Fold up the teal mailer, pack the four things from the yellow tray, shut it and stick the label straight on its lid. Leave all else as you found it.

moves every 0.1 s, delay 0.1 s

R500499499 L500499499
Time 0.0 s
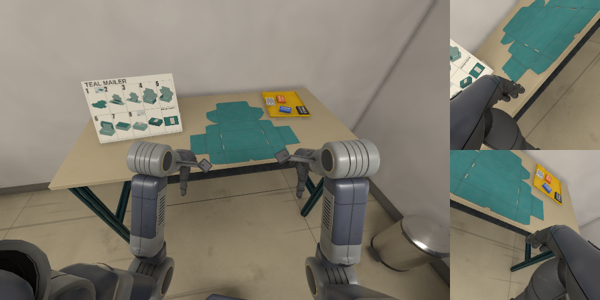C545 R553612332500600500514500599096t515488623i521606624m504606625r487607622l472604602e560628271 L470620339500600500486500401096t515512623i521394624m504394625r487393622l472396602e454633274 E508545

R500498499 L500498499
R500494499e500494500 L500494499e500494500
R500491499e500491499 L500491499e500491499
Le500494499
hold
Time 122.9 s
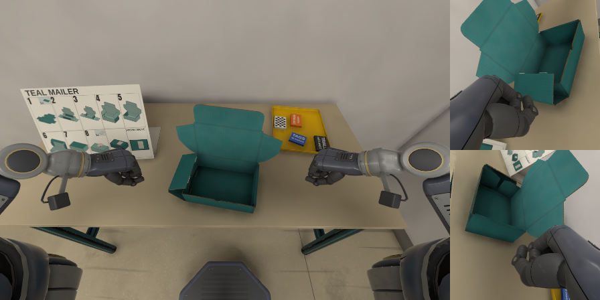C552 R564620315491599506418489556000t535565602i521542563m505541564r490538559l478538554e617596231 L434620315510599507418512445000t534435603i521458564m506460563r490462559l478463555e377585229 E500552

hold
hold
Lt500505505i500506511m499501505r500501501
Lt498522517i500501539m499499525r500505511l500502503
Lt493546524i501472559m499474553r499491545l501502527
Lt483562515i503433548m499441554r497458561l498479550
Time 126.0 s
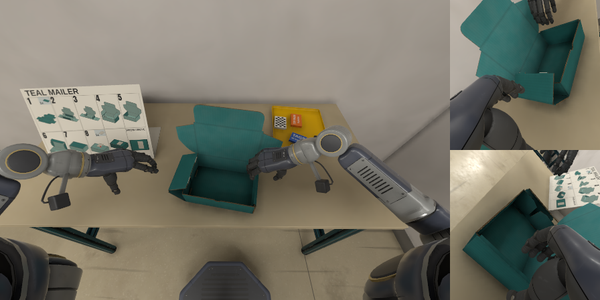C552 R529633324494599513400494503057t515511625i521582625m504583625r488582621l473583610e613598265 L434620315510599507418512445096t515512623i521394624m504394625r488394622l472396602e377585229 E500552

R495532500t500509499i500496500m500498500r500496500l500498500
R500533499t500502500i501495500m500495500r500496500l500496500
R502532499t500504500m500495500r500495500e495511491
R501526499t500503500i500496500m500495500
R500519499t500508499i500496500m500499500r500496500l500497500
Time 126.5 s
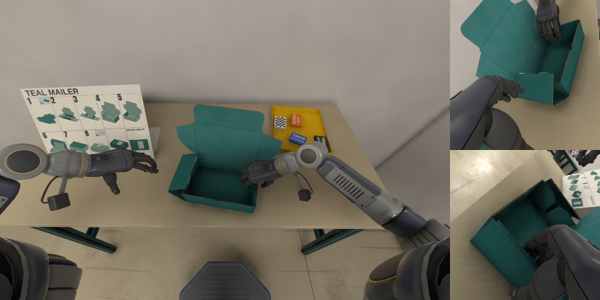C552 R527651325494599513400494498043t515517625i521575626m504575625r488574622l472576609e608605266 L434620315510599507418513445096t515512623i521394624m504394625r488394622l472396602e377585229 E500552

R501510499t500501500i500499500m500499500r500499500l500499500
R501503500500499500500t500504500i500495500m500495500r500495500l500495500 L500500501501501498500t500494501i500505501m500506500r500504500l500503502
R502500503500497500500t500503500i500494500r500495500l500495500 L501503505503504493500
R503499506500496500500t500504500m500495500r500495500l500495500 L501506511506508487500t500489501i500509501m500510500r500509500l500507504
R504499509500494500500t500504500i500494500m500495500r500495500l500495500 L501509518509511481500i500512500m500513500r500511500l500509504
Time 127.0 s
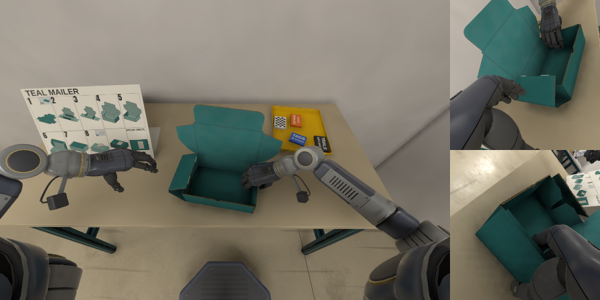C552 R527655326494599513400494496030t515524624i521568626m504570625r488568622l472570609e606606266 L434621317518598510417521449093t515507624i521399625m504399625r488398622l472399604e378588229 E500552

R505500512500493500500t500504500i500494500m500495500r500495500l500495500 L502511521510513477500t500489500i500512500m500513500r500511500l501509504
R505500513500492500500t500504500i500494500m500495500r500495500l500495500 L503512522510513477500t500487500i500511500m500512500r500511500l501508503
R504499511500492500500t500504500i500494500m500495500r500495500l500495500 L503512521510512478500t500487500i500512500m500512500r500511500l500512502e515526530
R503499508501494500500t499504500i500500499m500495500r500495500l500495500 L502510517509510481500t500486500i500512500m500512500r500511500l500513501e511517529
R502499505501496500500t499504500m500495500r500495500l501495500 L502507512507508487500t500489500i500512500m500511500r500512500l500511500
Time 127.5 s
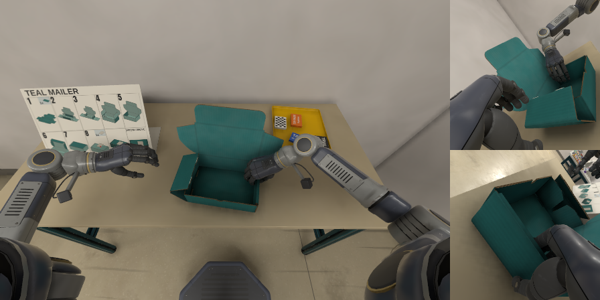C552 R529655332492599512402494482017t516529624i521560626m504562625r488561622l472562609e605604273 L437626329560578517426562476054t515488624i521419626m504419625r488416622l473416610e388606240 E500552

Rt500504500i500502500m500495500r500495500l501495500 L501503505504504494500t500496500i500502500m500501500
R501499500t500505500m500495500r500495500l500495500 L501500500t500502500i500501500m500501500r500503500l500499500
Rt500503500i500501500m500495500r500495500l500495500 Lt500498500i500502500m500502500r500503500l500503500
Rt500499500m500495500r500496500 Lt500496500m500501500
Rt500505498i500497499m500499499r500499500l501500500 Lt501481496i500511498m500504499
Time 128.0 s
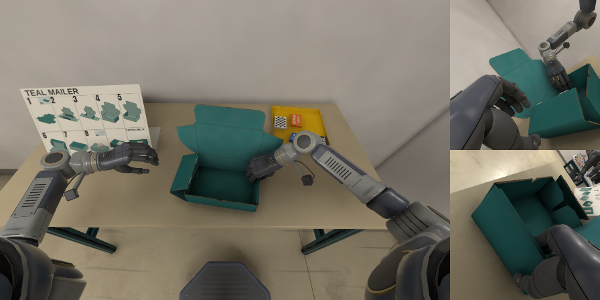C552 R529654334492599512402494479010t515534625i521562625m504555626r488553622l472554609e604603275 L438627331567572517430570483040t515481624i521427626m504426625r488426622l473424610e390610246 E500552

Rt502519493i499490497m500496497l500501500 Lt500499500i500501500m499500500
R501500500t504532486i499484495m500493496r500501500 L500499500t500502500m500501500
Rt504534483i499482493m500491495 L500499501t500507502
Rt503531485i499481493m501490495
Ri499480492m501489494
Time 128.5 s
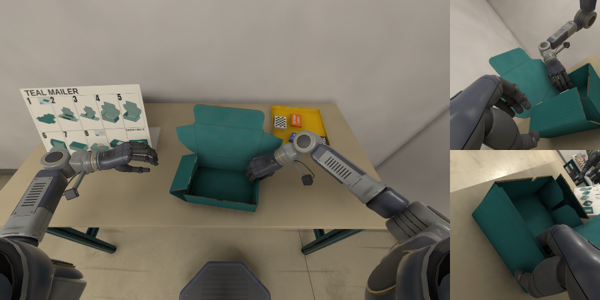C552 R530655334492599512402494480003t516539623i521561625m503555625r488553622l472555609e604603275 L438627332567572517430569483035t515478624i521429626m504428625r488428622l473426609e390609246 E500552

hold
hold
L503504501500502498500
L505510505500505496500
L508517510501509494500
L510521513502511493500t500501500i500499500r500499500l500499500
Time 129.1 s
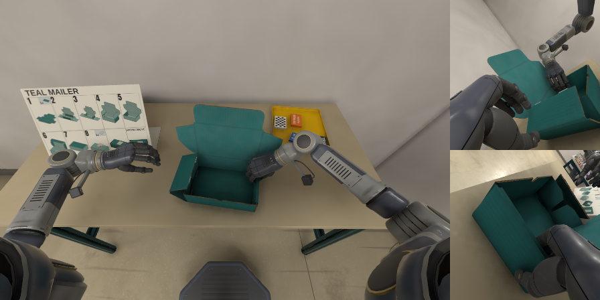C552 R530655334492599512402494480003t516539623i520560625m504555625r488553622l472555609e604603275 L439631334571569514432572486035t515478625i521429626m504428625r488428622l473426609e391610250 E500552

L513522513501510492500t500503500i500497500m500498501r500498500l500497500
L515521510501509491500
L518519505501507491500e515501531
L520517501501505492500
L522508499501504493500
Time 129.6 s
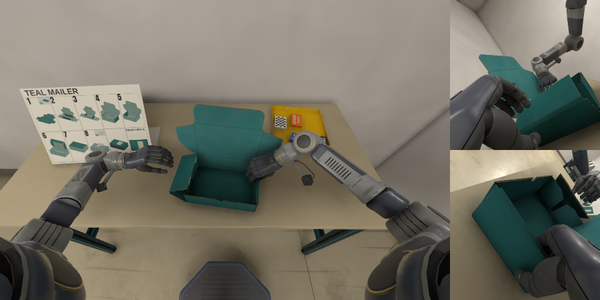C552 R530655334492599512402494480003t516539623i520560625m504555625r488553622l472555609e604603275 L448642338583556502444583499040t515481625i521426626m504426626r488426622l473423610e398611269 E500552

Rt502529485 L526497498500503493500r500499500
L527493497500502495500t500501500i500499500m500498500r500498500l500499500
L527494497500502497500
L525496497500503500500t500501500i500499500e504501503
L521497498500504503500i500499500l500499500
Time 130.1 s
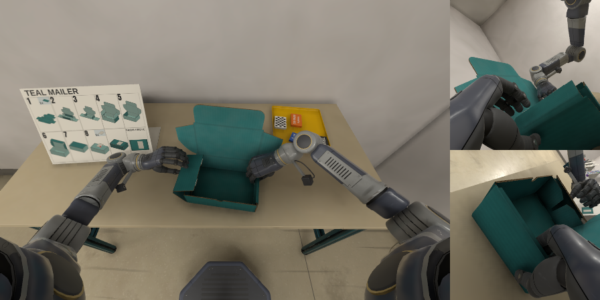C552 R530655334492599512402494480003t516539623i520560625m503555625r488553622l472555609e604603275 L462641338588547497453588502043t515482625i521425626m504424626r488424622l472422610e404615272 E500552

L517498499501504510500t500503500i500497500m500498500r500497500l500497500
L515499498502504519500t500504500
L512500498502504525500e483483505
Rt501529485 L509502499503504528500t500500499i500501500m500501500r500501500l500501500e482477510
L509505499507505531500t500498500e484473515
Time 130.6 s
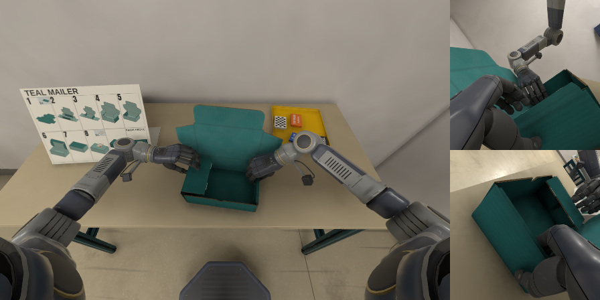C552 R530655334492599512402494480003t516539623i520560625m503555625r488553622l472555609e604603275 L470642337568573491427568509049t515486625i521422626m504422626r488421622l472420610e400610274 E500552

L509508500511507534500t500499500i500502500m500503500r500502500l500500499e487468520
L506510500513508533500i500505500m500506499r500505500l500503500e491467523
L502511499514508530500i500507500m500508499r500507500l500506500e495469521
L497513498513507522500t500492499i500504499m500503499l500507500e497478514
L494512498509506512500
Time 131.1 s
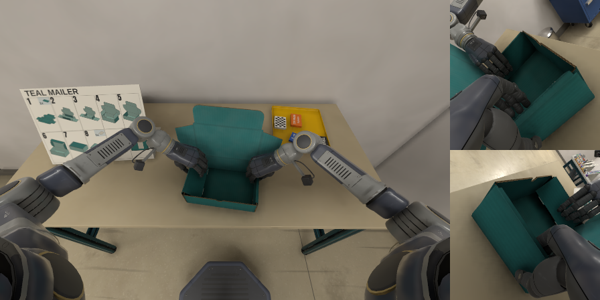C552 R529655334492599512402494480003t515539623i520560625m503555625r488553622l472555609e604604275 L470648338514599506405512530043t515485624i521426626m504429625r488428622l472425609e393594285 E500552

L494508497505504504500t500491499i500504499m500501500r500504500l500504500
Rt500528486i500480491 L496505496501502498500t500494500l500503500
L498504497499501497500t500495500i500505500l500503500
L499503499t501494499i500506499m500503499r500503500l500503500
L500504499t501493498i500507499m500504499r500503500l500504500
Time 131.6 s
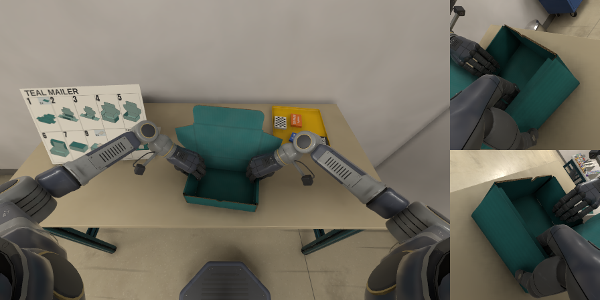C552 R530655334492599512402494480003t515539623i520560625m503555625r488553622l472555609e604603275 L469652337510599511407506535029t515474624i521430625m504430625r488433622l472431609e393592285 E500552

L500505499t500493498i500506499m500504499r500503500
L500506499t500494499i500506499m500503500r500503500
L500506499t500494499i500505499m500503500l500502500
L499504499t500494499i500506499m500504500r500503500l500502500
Lt500494498i500506499m500504499l500503500
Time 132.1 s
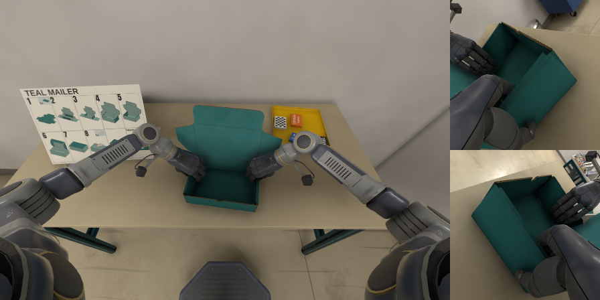C552 R529655334492599512402494480003t515539623i520560625m503555625r488553622l472555609e604603275 L469655337510599511407506535013t516464621i521437624m504436624r488437622l472435609e394594284 E500552

L500500499t501493498i499506499m500504499r500503500l501503500
Lt501493498i499506499m500504500r500503500l501503500
Rt499525488i500481492m501489495 Lt501492498i500507499m500503500
Rt499512496i500491497m501495498 Lt501490497i500509498m500503500r500502500l500502500
Rt500499500i500501500m500501500 Lt501489496i500510497m500503499r500502500l500503500
Rt500499500i499502500m500502500r500502500l500502500 Lt501487495i499511496m500504499r500503500
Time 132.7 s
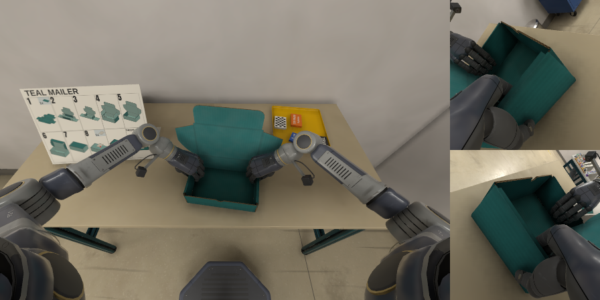C552 R530655334492599512402494480004t515539623i520560625m503555625r488553622l472555609e604603275 L468655337510599511406506535005t516461621i521440625m504441624r488441622l473439609e394594284 E500552

Rt500498500i500503500m500503500r500504500l500504500 Lt501486495i499512496m500504499l500503500
Rt500497500i500503500m500504500r500505500l500505500 Lt502484494i499513496m500504499
Rt500489500i500510500m500512500r500514500l500514500 Lt502483493i500514495m500505498r500501500
Rt500485500i501513500m500513500r500512500l500513500 Lt502481492i500515495m500506498r500502500l500501500
Rt500488500i501508500m500511500r500509500 Lt502480492i500516495l500501500
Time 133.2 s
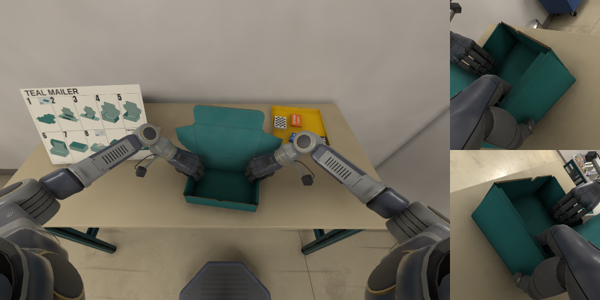C552 R530655334492599512402494480016t515533624i520566625m503562625r487560622l472562609e604603275 L468655337510599511406506535004t516460622i520440625m504443624r488444622l473443609e394594284 E500552

Ri501501500r500507500l500507500 Lt502479491i499517494m501507498
Lt502477490i499518493r500502499l500502500
R500491499i500498500 Lt502475489i498519493m500508497l500502500
R500480498 Lt502474488i498520492r500505498
R500468497t500500501e508486505 Lt502473486m500509496
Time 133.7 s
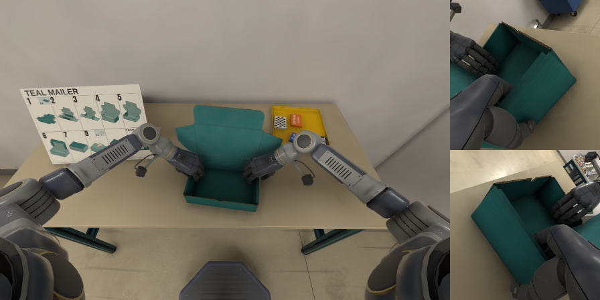C552 R530652334492599512402494479036t515521624i521573625m503573626r487572622l472575609e605602275 L468655337511599511407506535003t516460622i521441626m504444625r488446622l472446609e394594284 E500552

R499459496e509481508 Lt503472486i500521491
R495455495499501500500e507481509
R488455493499502501500e504482511
R474467486497510503500
R459485477495522505500
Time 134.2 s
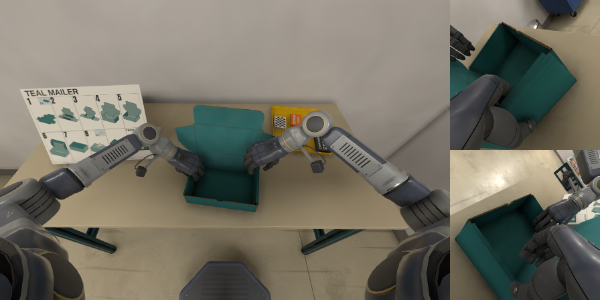C552 R527631332491599512402494481036t515521625i521572625m503573626r487572622l472575609e608594279 L468655337511599511407506535003t517460623i522441626m504444625r487447622l472446609e394594285 E500552

R452497472494528506500
R451500472493529506500t500499500i500501500m501501500r500502500l500501500
R450501472493529507500t500498500i500502500m501502500l500502500 Lt502471485
R450501471494529507500r500502500
R456500474494525507500m500501500
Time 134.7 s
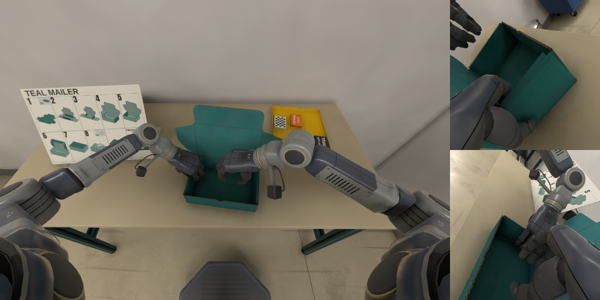C552 R502628318486599506406485531038t515521625i521573625m504574626r487574622l472576609e603601280 L468655337511599511406506535003t517460623i522441626m504444625r487447622l472446609e394594285 E500552

R465499480495521506500
R479499487497513503500 Li497522490r501503499
R493499495499505501500
R500500499
hold
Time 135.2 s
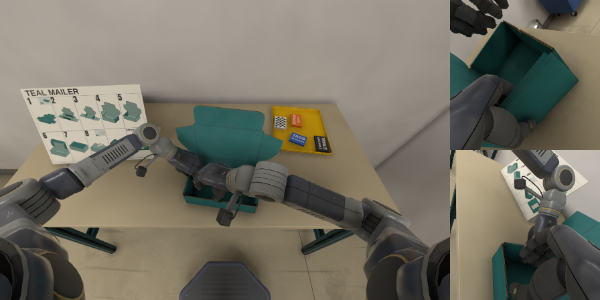C552 R486628309479598504422481559040t515519625i521574625m504575626r487575622l472577609e589613281 L469655337511599511406506535003t518461623i526442626m504445625r488447622l472446609e394594285 E500552

hold
Rt508503500i500507501m500502500
Rt534520496i502528498m500515502r500508501l500502500 Lt499471484i492522489
Rt550541482i504548488m500544499r498524501l497509499
Rt543558465i505554476m500563487r496553489l492527491
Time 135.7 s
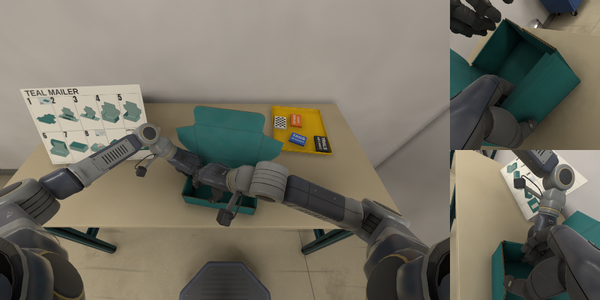C552 R486628309479598504422481560046t549537621i523603623m504594628r487585623l471580609e589613281 L468655337510599511406506535003t518461623i525442625m504445625r488447622l472446609e394594285 E500552

Rt512563456i503537478m500558476r496555479l490535484
Rt489547465m500529483r497540477l492530482
Rt490522483i501506494m500509492l497515489
Rt492506497i500491507m500498502l499505495
Rt499493508i498450519m500470517r501488510l500497502
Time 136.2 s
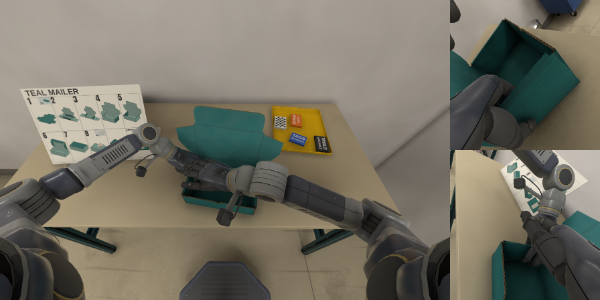C552 R486628309479598504422481560028t561601575i526640601m504648608r483642600l462617591e589613281 L468655337511599511407506535003t518461622i524442625m504445625r488447622l472446609e394594285 E500552

Rt494481518i495411497m501416510r504434520l504469514
Rt484471522i495419458m501398467r507400488l513430500
Rt478472520i497456446m501431440r506416446l515427468 Lt499470485i495523489
Rt481484509m500476452r504462444l507455452
Rt491492503l505490466
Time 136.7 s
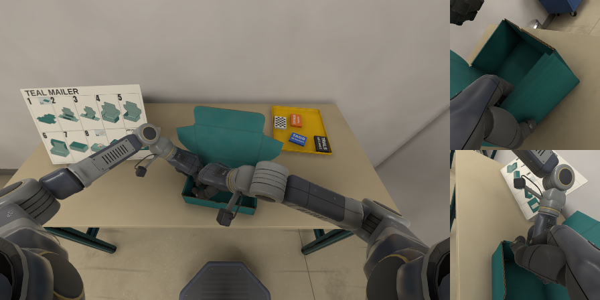C552 R486628309479598504422481559000t541571601i521542570m505540576r490537577l473539579e589613281 L468655337511599511407506535003t517461622i523442625m504445625r488447622l472446609e394594285 E500552

Rt497497499i500500496m500500493r500500493l504500490
Rt499497501r500501495l501501495
R492504500501497504500t499498501
R482511502501493510500t499499500r500501498l500501497
R472517503501489516500t500500499
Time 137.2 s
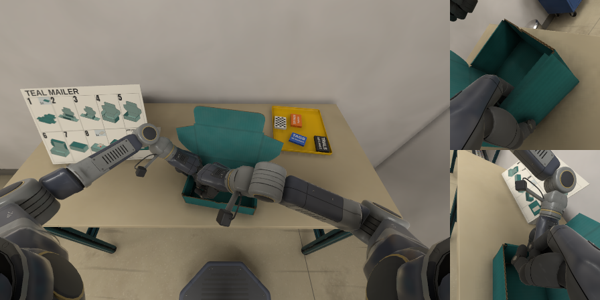C552 R483629309475597504421477557000t535565603i521542564m505540564r490538559l478538555e589614280 L468655337510599511407506535003t517461622i522442625m504445625r488447622l472446609e394594285 E500552

R464522503501486520500e501500499
R468524504501488517500t499500500e499495508
R479525505501494511500t499500500e497496509 Lt499470484m501509495r500502499
R488523503501498506500
R493518500501499502500
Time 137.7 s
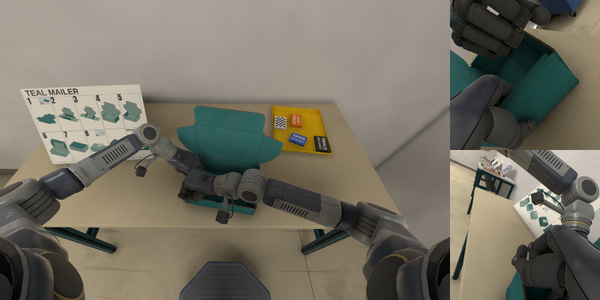C552 R467642311451587498421456542000t535565602i521542563m505540564r490538559l478538554e589614280 L468655337510599511407506535003t517461622i522442625m504444625r487446622l472446609e394594285 E500552

R497510499
hold
hold
R500505500
R500510500
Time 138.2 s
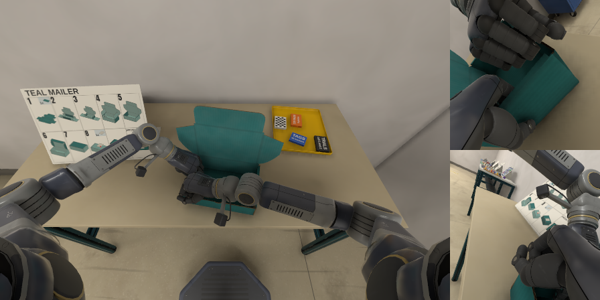C552 R466646312450587498421455541000t535565602i521542563m505540564r490538559l478538554e587615281 L468655337510599511407506535003t516461622i522442625m504444624r487446622l472446609e394594285 E500552

R499511499
R499512499500501500500
R499516498m500501499
R499519498
R499520498m501500498
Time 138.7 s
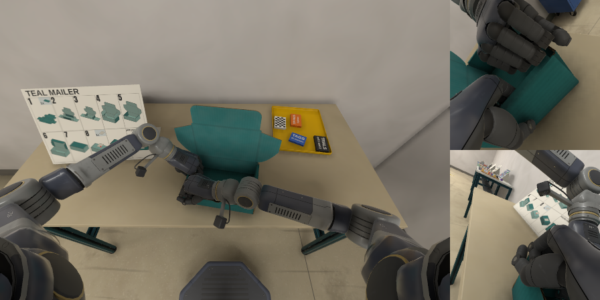C552 R465648312447585501423452541000t535565602i521542563m505541566r490538559l478538554e587616280 L468655338510599511406506535003t516461622i522442625m504444624r487446622l472446609e394594285 E500552

R499520499
R500520499
Lt499478490i498518492m501507497r501501500
R500521499 Lt499492497i499506498m500502499r500501500
Lt500501500i500499500m500499500r500499500l500499500
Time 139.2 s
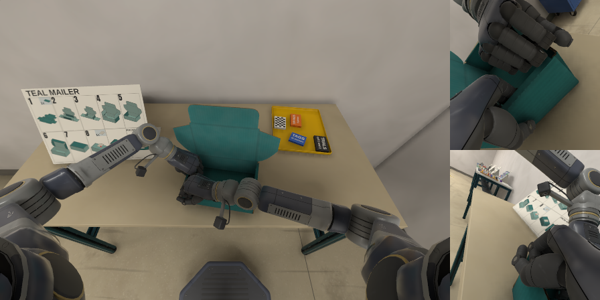C552 R464649313447585501423451541000t535565602i521542563m505542566r490538559l478538554e586616281 L468655338510599511406506535004t516462623i522442625m504444625r488446622l472446609e394594286 E500552

Rm501499496 Lt500502500i500498500m500498500r500498500l500497500
Li500498500m500498500r500497500
Ri500499501m501498496 Lm500498500
Rm501498496
Rm501498495
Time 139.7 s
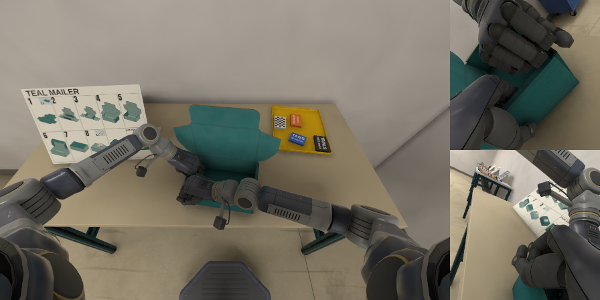C552 R464649313447585501423451541000t535565602i521542562m506541565r490538559l478538554e586616280 L468655338510599511406506535010t516465623i522439626m504441625r487443622l472443609e394594286 E500552

Ri499499502
Lt500499499
R500519498m500498495
R501514499i500500502
R501509499i500500502
